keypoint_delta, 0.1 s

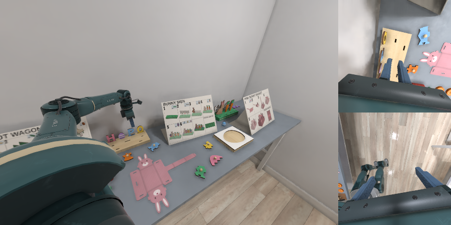R 458 173 -167, 0 100 0, 75 0 -66, 110. L -244 441 610, 7 100 4, 46 0 -89, 18. Base. Head 41 30. Camera 591, 0 50 87, 100 0 0

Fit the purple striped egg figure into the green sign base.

R500500500 L497523500500500500500500500 E499500
